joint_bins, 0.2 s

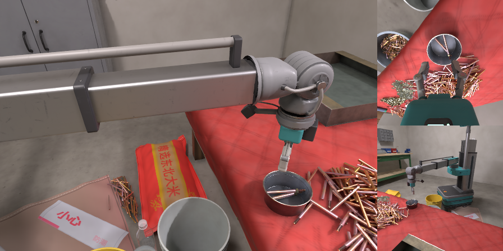R joints -42 251 234 0 -90 37, 766 647 141, 0 0 -100, -9 100 0, 44. Torso joints 286. Camera 816 193 516, -45 69 -56, 85 53 -3

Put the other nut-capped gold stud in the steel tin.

128 117 117 128 128 128 254 129
